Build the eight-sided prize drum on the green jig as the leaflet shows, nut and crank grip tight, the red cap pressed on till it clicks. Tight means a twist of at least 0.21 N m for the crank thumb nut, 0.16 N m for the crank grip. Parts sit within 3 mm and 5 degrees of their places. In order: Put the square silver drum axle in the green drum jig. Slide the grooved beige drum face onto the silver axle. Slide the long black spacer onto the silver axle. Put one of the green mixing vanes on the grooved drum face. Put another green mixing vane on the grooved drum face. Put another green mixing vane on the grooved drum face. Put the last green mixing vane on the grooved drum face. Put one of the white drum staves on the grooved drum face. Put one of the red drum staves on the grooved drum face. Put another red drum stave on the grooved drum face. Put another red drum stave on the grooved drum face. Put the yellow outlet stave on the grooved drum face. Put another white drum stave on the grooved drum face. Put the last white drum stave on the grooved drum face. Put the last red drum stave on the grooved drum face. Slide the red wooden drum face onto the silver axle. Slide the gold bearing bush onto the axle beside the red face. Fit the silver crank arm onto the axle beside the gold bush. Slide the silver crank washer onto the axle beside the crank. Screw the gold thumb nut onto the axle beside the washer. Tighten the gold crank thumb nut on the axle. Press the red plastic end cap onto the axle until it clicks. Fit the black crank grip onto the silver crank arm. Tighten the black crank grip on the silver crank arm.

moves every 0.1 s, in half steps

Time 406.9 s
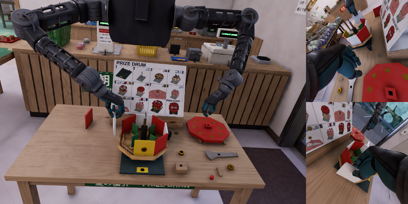C528 R470636461503600500599497515003t516537624i524555625m506556625r489543556e370548485 L588638490500600500585500553016t515469624i524438625m506438625r490460566e630525559

R541530466498538499500
R534526478
R522518490500506500500
R511510497
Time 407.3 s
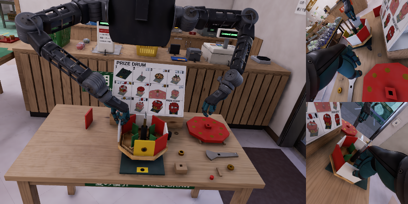C528 R476640457503600500600497502003t516537624i524555625m506555625r489543556e376550481 L588638490500600500585500553016t515469624i524438625m506438625r490460566e630526559

hold
hold
hold
R504504500498498499500
R509510501
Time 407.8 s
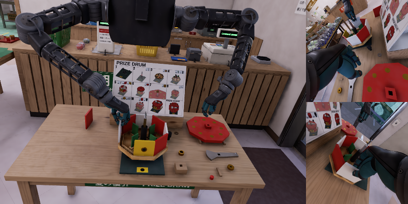C528 R477641457504600499600496503003t516537624i524555625m506555625r489543556e376551481 L588638490500600500585500553016t515469624i524438625m506438625r490460566e630526559

R512512500498496499500
R512510500
R507506500
hold
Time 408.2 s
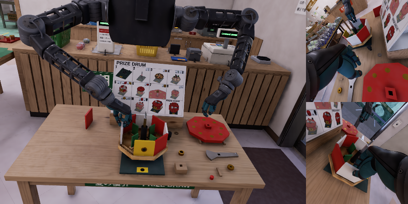C528 R479643457504600499600496504003t516537624i524555625m506556625r489543556e378553480 L588638490500600500585500553016t515469624i524438625m506438625r490460566e630526559

R500504500
R500508500
R500510500
R500512500
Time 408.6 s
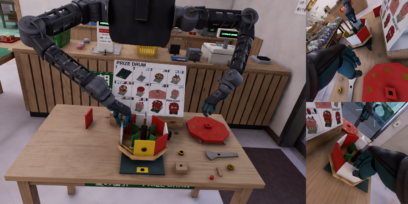C528 R479644457504600499600496504003t516537624i524555625m506555625r489543556e379553480 L588638490500600500585500553016t515469624i524438625m506438625r490460566e630526559

R500512500
R500510500
hold
hold
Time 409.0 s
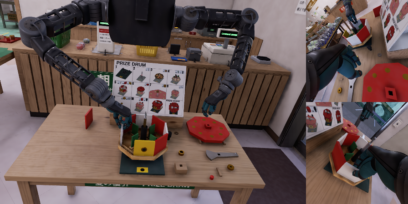C528 R479646457504600499600496504003t516537624i524555625m506555625r489543556e379554480 L588638490500600500585500553016t515469624i524438625m506438625r490460566e630526559

Rt502511496i499495498m499495497
Rt501504499i500498499m500498499
Rt500499500i500501500m500501500
Rt500497500i500503500m500503500
Rt500495500i500505500m500505500
Rt500493500i500508500m500507500r500498504
